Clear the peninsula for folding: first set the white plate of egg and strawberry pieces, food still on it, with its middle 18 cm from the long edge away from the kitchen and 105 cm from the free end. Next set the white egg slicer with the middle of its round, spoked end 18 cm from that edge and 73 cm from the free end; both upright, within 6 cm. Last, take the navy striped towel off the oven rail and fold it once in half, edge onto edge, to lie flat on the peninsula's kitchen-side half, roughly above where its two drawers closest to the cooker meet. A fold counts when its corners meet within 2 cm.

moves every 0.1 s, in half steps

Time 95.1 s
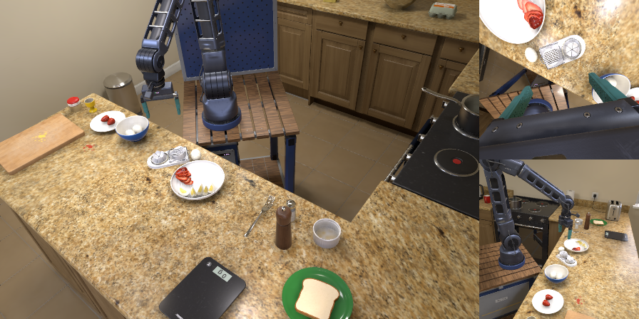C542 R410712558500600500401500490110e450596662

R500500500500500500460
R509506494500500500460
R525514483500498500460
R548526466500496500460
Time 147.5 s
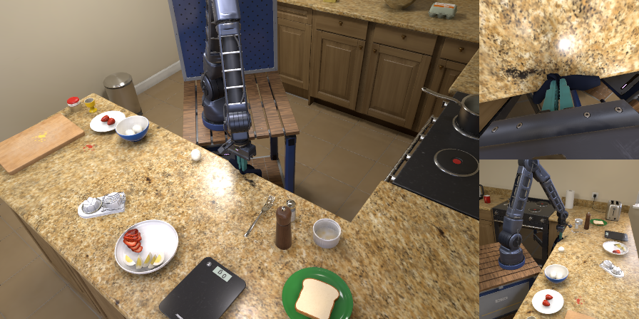C542 R485761527500600500422500563005e477602602

R500508502502500500540
R500508500502500500540
R500504500500500500532
hold
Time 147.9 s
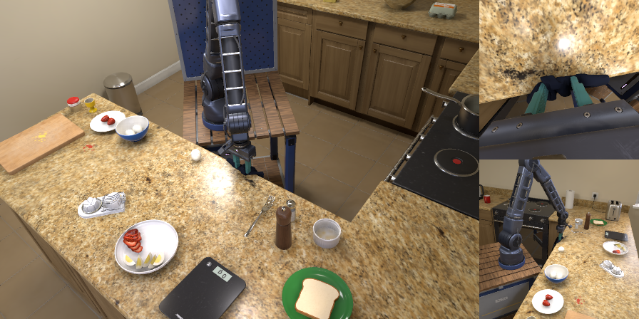C542 R485762528500600501422500563045e477602601

hold
hold
hold
R502502500
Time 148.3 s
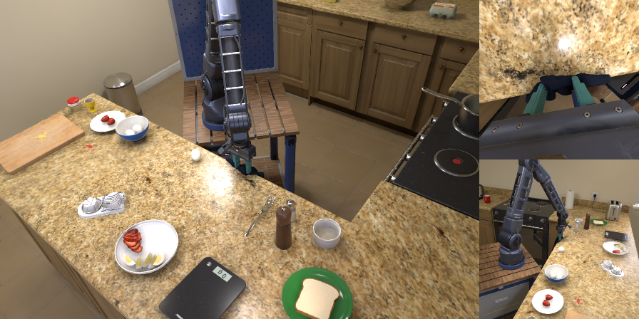C542 R485762528500600500422500563049e477602601

hold
R500504500
R500504500
R500506500
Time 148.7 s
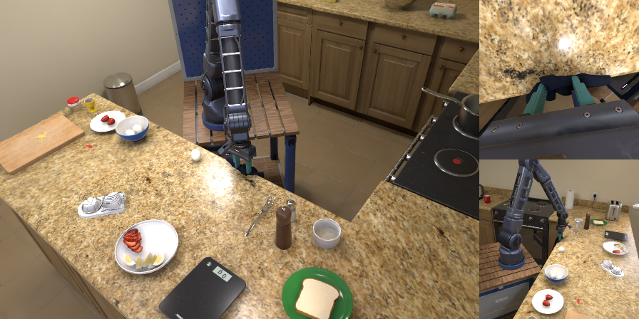C542 R485763528500600500422500563049e477602601

hold
hold
hold
hold
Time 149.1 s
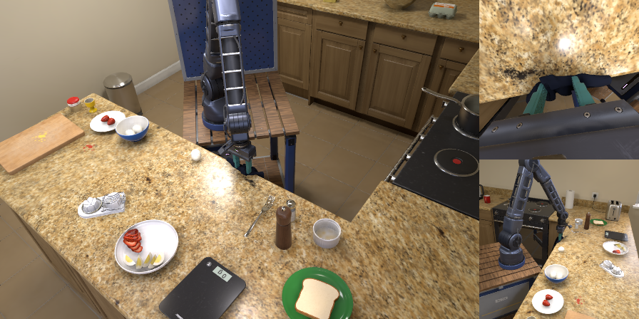C542 R485763528500600500422500563049e477602601

hold
hold
hold
hold
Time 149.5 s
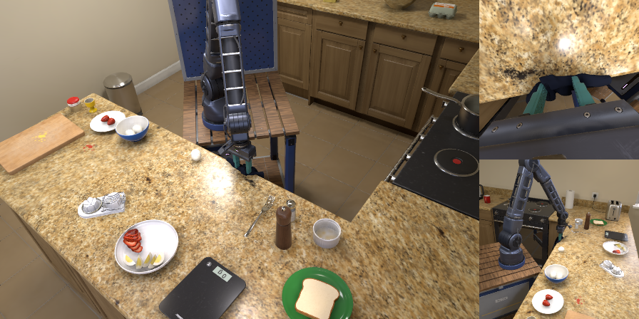C542 R485763528500600500422500563049e477602601

hold
hold
hold
hold
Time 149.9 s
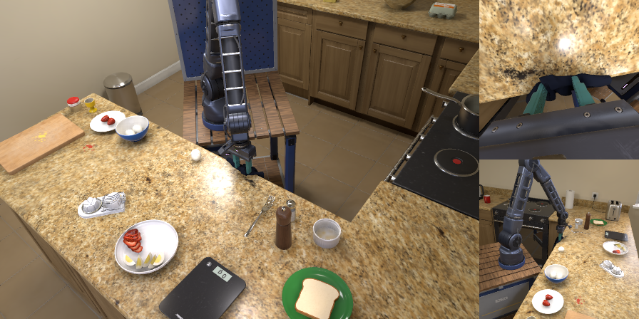C542 R485763528500600500422500563049e477602601

hold
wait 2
R500506500500500500500
hold
R500506500498500498500
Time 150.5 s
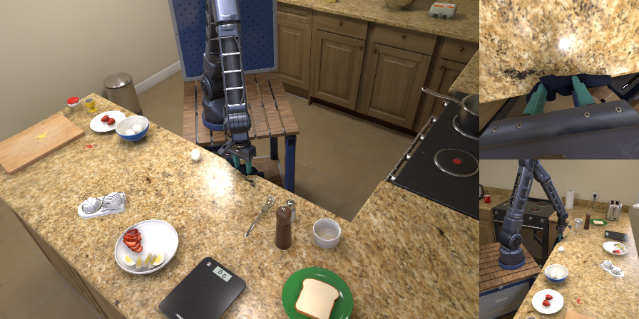C542 R485763528500600500422500563049e477602601

R502506498498500498500
hold
hold
R500506500
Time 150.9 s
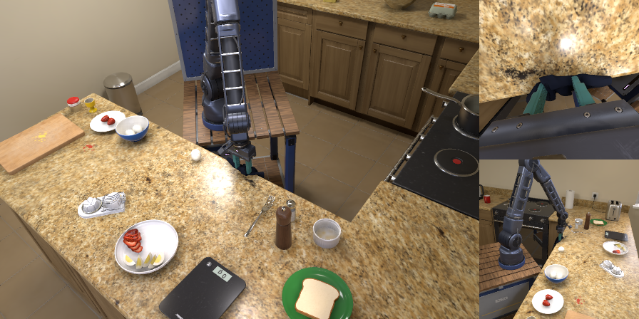C542 R485763527501600499422502563049e476602601

hold
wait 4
R500506500500500500532
hold
hold
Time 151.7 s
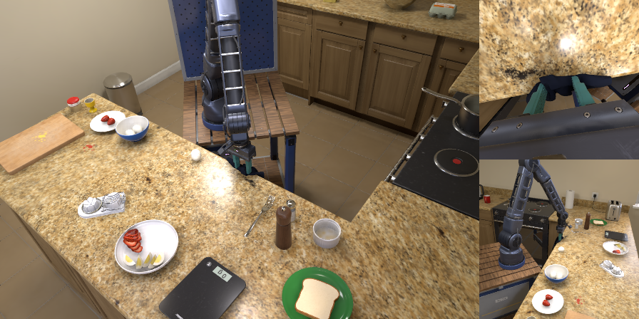C542 R485763527501600499422501563049e476602601

hold
hold
hold
hold
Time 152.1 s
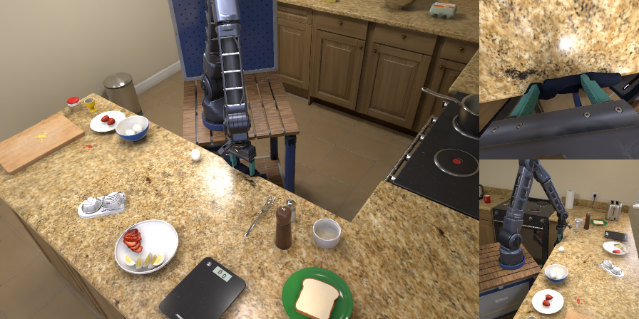C542 R485763527501600499422501563081e477602601

hold
hold
hold
hold
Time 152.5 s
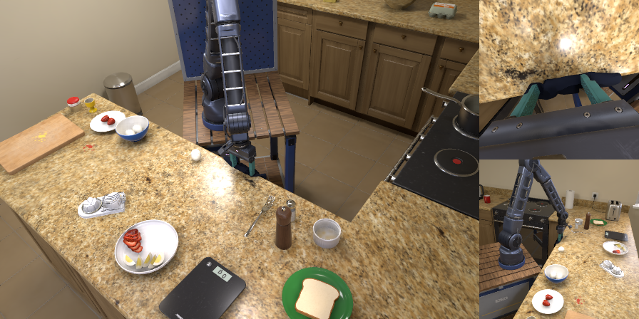C542 R485763527501600500422501563081e477602601

hold
hold
hold
hold
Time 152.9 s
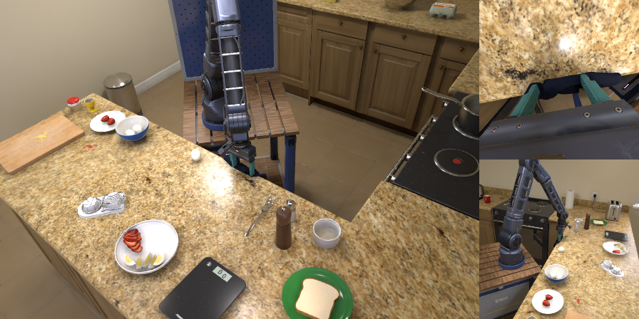C542 R485763527501600500422501563081e477602601

hold
hold
hold
hold
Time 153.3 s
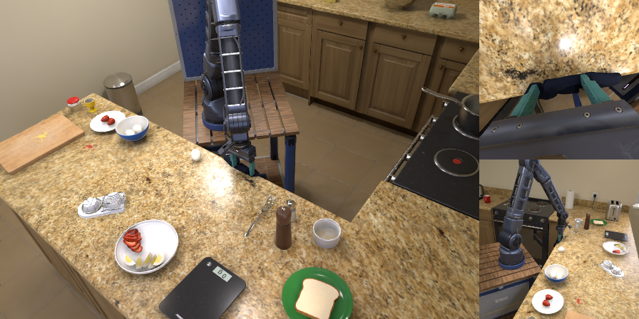C542 R485763527501600500422501563081e477602601

hold
hold
hold
hold
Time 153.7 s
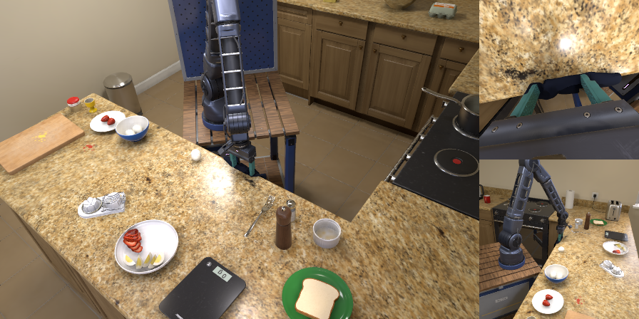C542 R485763527501600500422501563081e477602601

hold
hold
hold
hold
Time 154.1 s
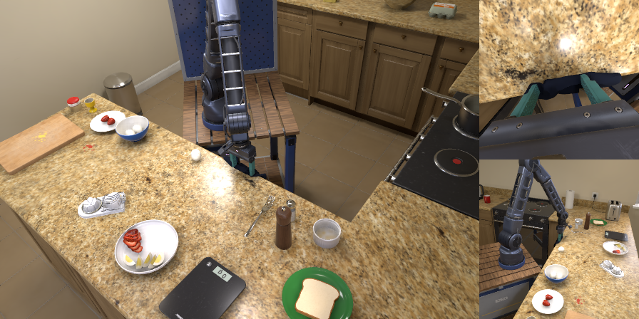C542 R485763527501600500422501563081e477602601

hold
hold
hold
hold
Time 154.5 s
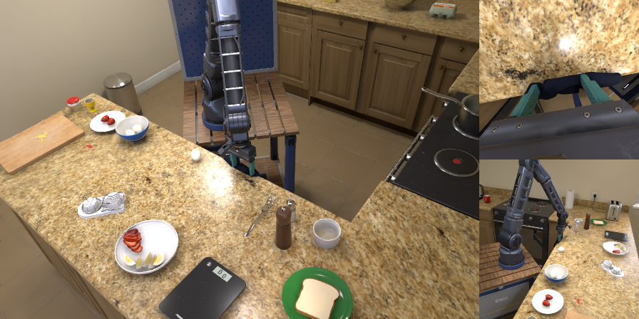C542 R485763527501600500422501563081e477602601

hold
hold
hold
hold
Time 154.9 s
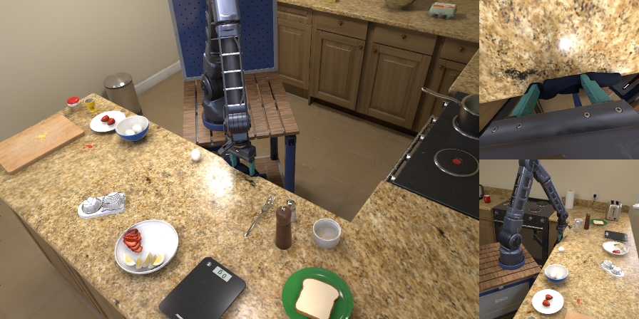C542 R485763527501600500422501563081e477602601

hold
hold
R500506502500500500529
hold
hold
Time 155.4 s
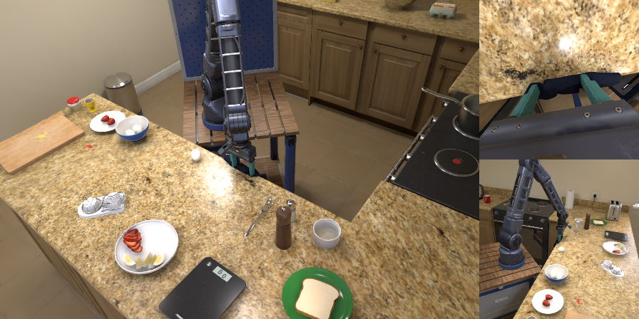C542 R485763527500600500422500563082e477603600

R498506502500500500500
hold
hold
R500506500
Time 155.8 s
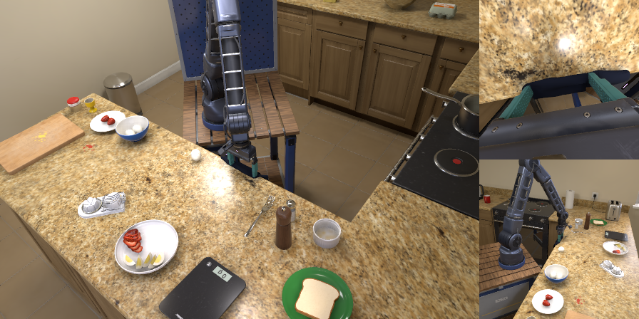C542 R485763527500600500423500563109e477603600

hold
hold
hold
hold
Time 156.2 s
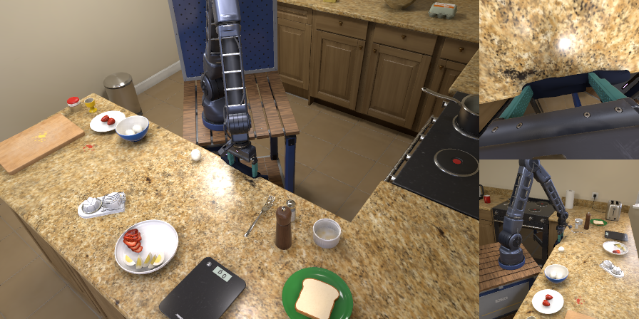C542 R485763527500600501423500563109e477603600

hold
hold
hold
hold
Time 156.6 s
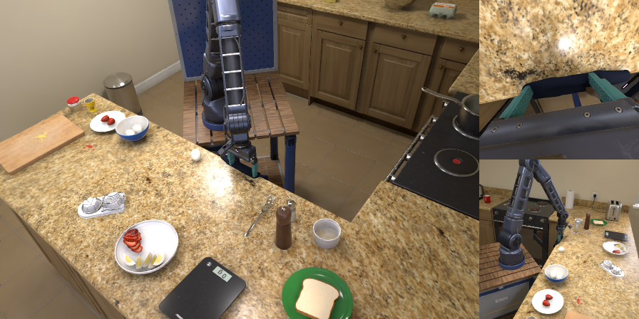C542 R485763527500600501423500563109e477603600

hold
hold
hold
hold
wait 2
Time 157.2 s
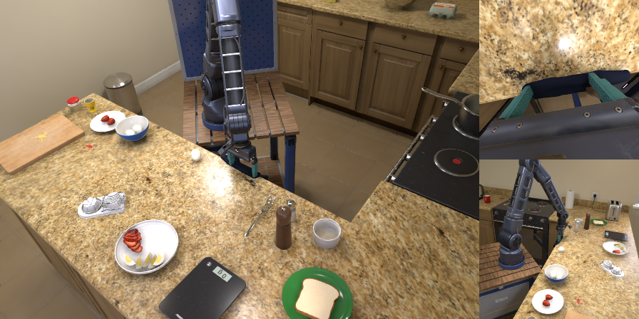C542 R485763527500600501423500563109e477603600

R498506498
R495506495
R489506488
R484506481
R479506474
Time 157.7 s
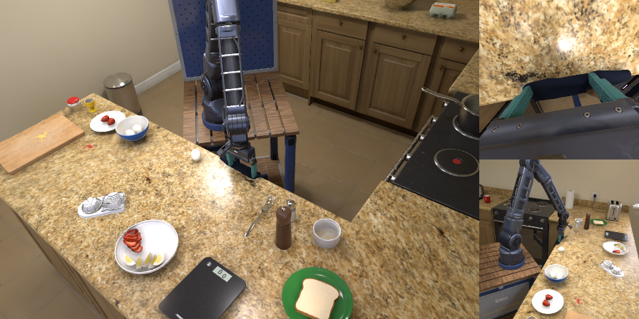C542 R484763526500600501423500563109e477603599

R474506470
R474506470
R479506474
R481506477
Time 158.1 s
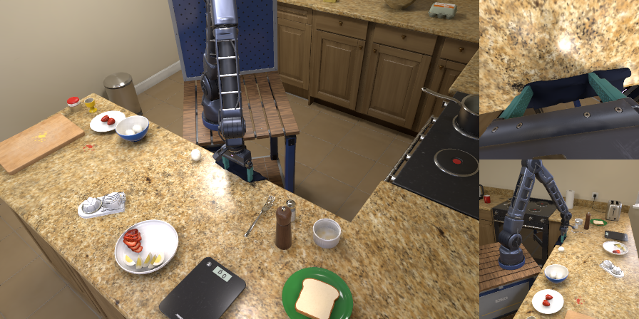C542 R480763521500600501423500563109e476604596

R479506474
R468506463
R457506447
R444506433
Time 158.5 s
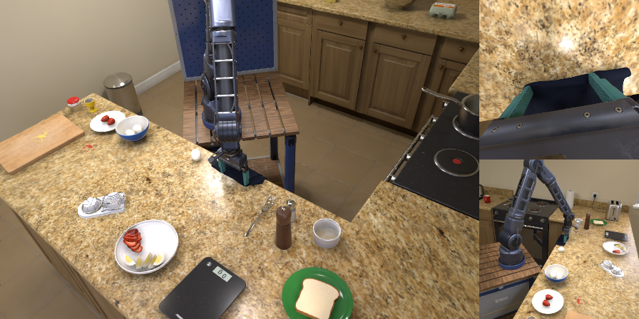C542 R475763516500600501422500563109e475605592

R439506426
R434508421
R434508421
R434506421
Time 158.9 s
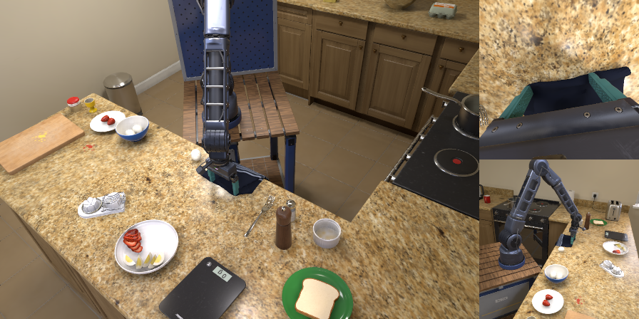C542 R465763503500600501423500563109e473609584

R434506421
R436506421
R436508421
R436508421
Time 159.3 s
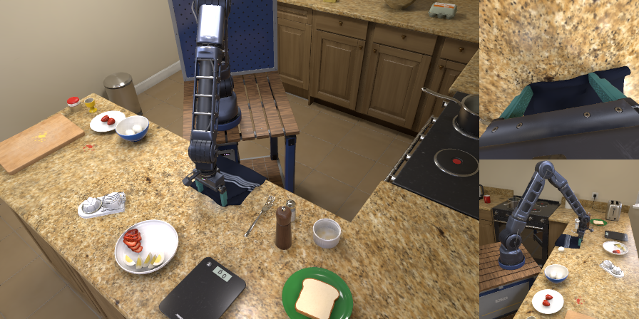C542 R455763490500600501423500563109e470613575

R434508421
R434508421498500500500
R434508421
R439508426
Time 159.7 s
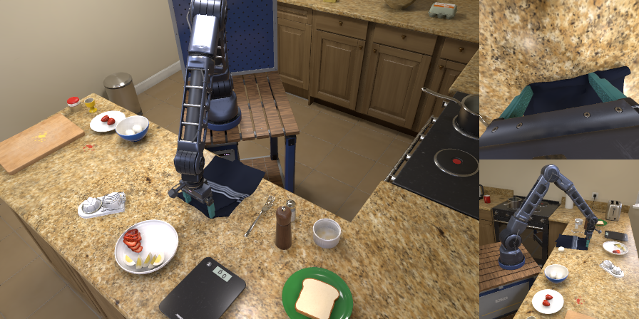C542 R444763477500600501423500563109e466619565

R447508437
R460508453
R476508472
hold
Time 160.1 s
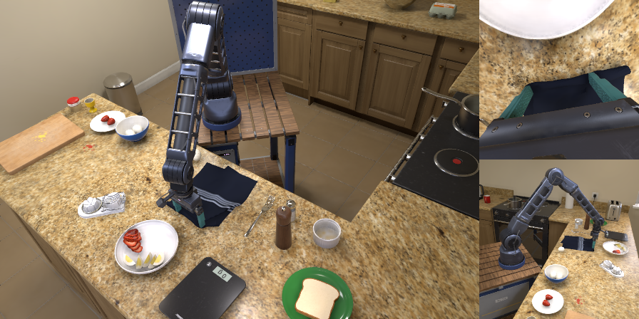C542 R437763468500600501423500563109e463623560

hold
R498508498
hold
R500500500500500500500
R500486500
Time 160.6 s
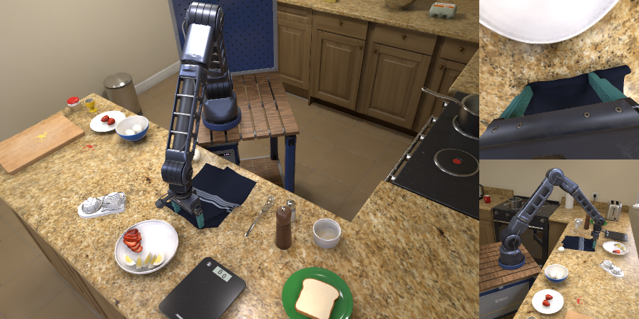C542 R436763468500600501423500563109e463623559

R500468502498502500500
R502462510498512500500
R508470519498526500500
R512484528500540500500
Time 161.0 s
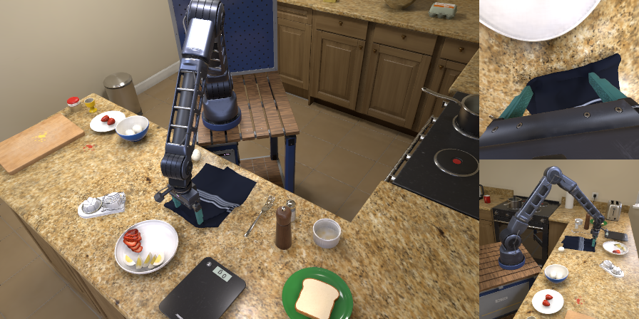C542 R437758469500600500428500570110e464621563

R514492532500546500500
R515498534500548500500
R515498534500548500500
R515498536500548500500
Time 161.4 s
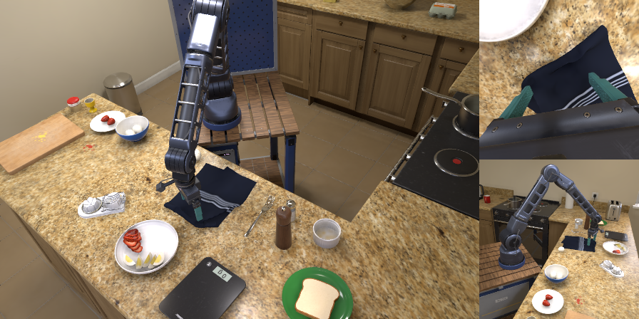C542 R439757475500600500451500587110e468618566

R515498536500548500500
R515500536500550500500
R515500534500550500500
R515500534500548500500
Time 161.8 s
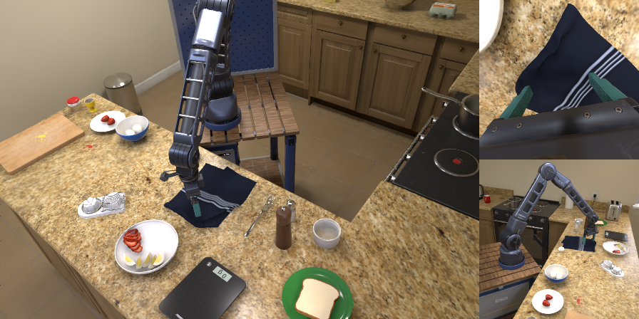C542 R442757481500600500478500597110e472616570

R515500534500548500500
R515500536500548502500
R515500536500548502500
R517498535500548500500
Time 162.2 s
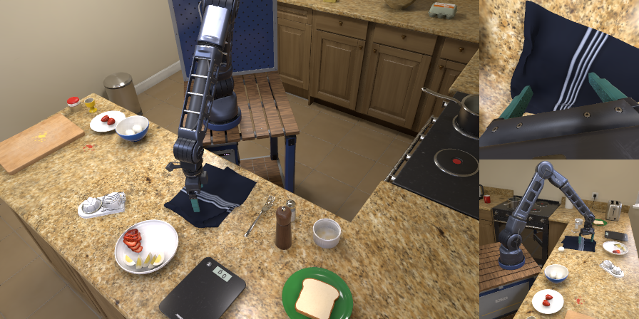C542 R444757486499600500502500600110e477615574

R515500536500548500500
R515500534500550500500
R515500534500550500500
R515498534500548500500
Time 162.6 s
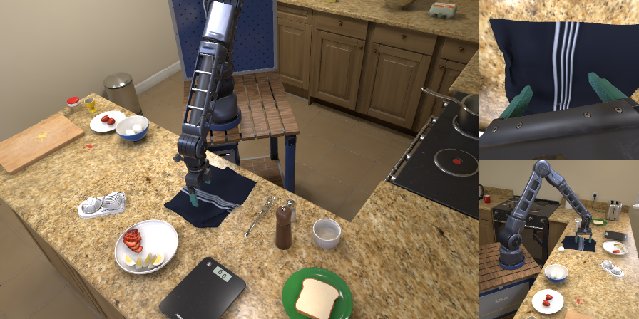C542 R447757492500600500531500595110e481613578

R515498536500548500500
R515500534500546500500
R514504532500544500500
R511516524500534500500
